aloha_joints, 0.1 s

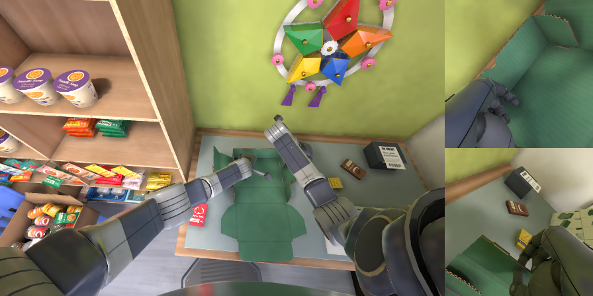R joints 35 28 -54 64 -16 -97 106, 465 -357 974, -5 -8 -100, -7 -99 8, 0, tips 17 40 106, 19 54 107, 6 45 63, -10 43 56, -22 42 51. L joints -38 44 -44 14 3 -22 50, 490 -170 866, -1 -2 -100, -89 47 0, 47, tips 16 -4 125, 15 -89 126, 6 -44 74, -10 -40 66, -21 -39 59. Torso joints 840. Base. Head -6 57. Camera 97 -6 1688, 54 -5 -84, -10 -99 0
[-0.656, 0.762, -0.776, 0.242, 0.059, -0.386, 0.867, 0.49, 0.016, -0.004, 0.125, 0.015, -0.089, 0.126, 0.006, -0.044, 0.074, -0.010, -0.040, 0.066, -0.021, -0.039, 0.059, 0.612, 0.496, -0.945, 1.124, -0.284, -1.697, 1.846, 0.00, 0.017, 0.040, 0.106, 0.019, 0.054, 0.107, 0.006, 0.045, 0.063, -0.010, 0.043, 0.056, -0.022, 0.042, 0.051, 0.840, 0.000, 0.000, 0.000, -0.100, 0.999]

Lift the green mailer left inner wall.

[-0.700, 0.771, -0.783, 0.139, 0.027, -0.323, 0.934, 0.47, 0.019, -0.009, 0.126, 0.016, -0.093, 0.125, 0.006, -0.044, 0.075, -0.010, -0.040, 0.066, -0.021, -0.039, 0.059, 0.663, 0.515, -0.958, 1.104, -0.229, -1.657, 1.805, 0.01, 0.017, 0.038, 0.106, 0.019, 0.056, 0.107, 0.006, 0.045, 0.063, -0.010, 0.043, 0.056, -0.022, 0.042, 0.051, 0.839, 0.000, 0.000, 0.000, -0.100, 0.999]
